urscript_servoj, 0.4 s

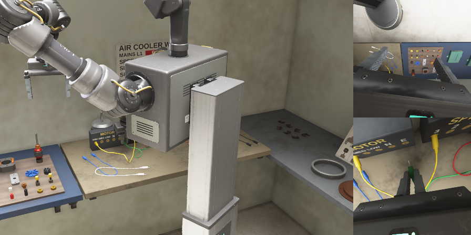R joints 81 23 -122 91 -56 -28 4, 553 -241 63, 30 -15 -94, -44 -90 0, 11. L joints 154 45 -121 134 -73 42 133, 358 302 505, 0 0 -100, 64 77 0, 110. Torso joints 864. Base. Camera -736 1063 969, 55 -74 -39, -80 -60 2
servoj([1.4101, 0.3955, -2.1357, 1.5796, -0.9746, -0.4923, 0.0770]) # right
rq_move(230) # right
servoj([2.6821, 0.7819, -2.1110, 2.3337, -1.2789, 0.7413, 2.3219]) # left
rq_move(0) # left
set_torso([0.864])
set_base([0.000, 0.000, 0.0000])

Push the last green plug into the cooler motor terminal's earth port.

servoj([1.4023, 0.4054, -2.1131, 1.3894, -0.9205, -0.2604, -0.1011]) # right
rq_move(239) # right
servoj([2.6829, 0.7830, -2.1111, 2.3347, -1.2792, 0.7415, 2.3219]) # left
set_base([0.000, 0.000, -0.0002])
